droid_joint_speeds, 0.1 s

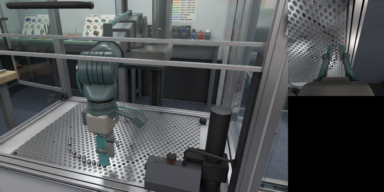R joints -14 87 182 182 0 -87 -75, 847 203 41, 0 0 -100, 100 0 0, 19. Torso joints 614. Camera 1221 408 382, -88 -25 -39, -27 96 0

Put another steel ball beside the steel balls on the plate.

[0.00, -0.05, 0.003, 0.003, 0.00, 0.05, 0.00, 0.80, 0.000]
